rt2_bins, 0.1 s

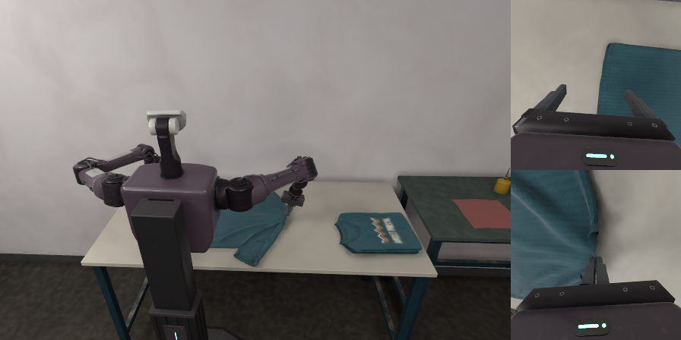R 529 -396 46, -1 26 -97, 3 -97 -26, 2. L 590 278 142, 37 0 -93, 0 -100 0, 110. Base. Camera -884 -387 1123, 86 9 -50, 9 -100 -3

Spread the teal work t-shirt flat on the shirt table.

0 128 128 126 132 128 128 255 128 128 128 128 128 128 0 128 128 128
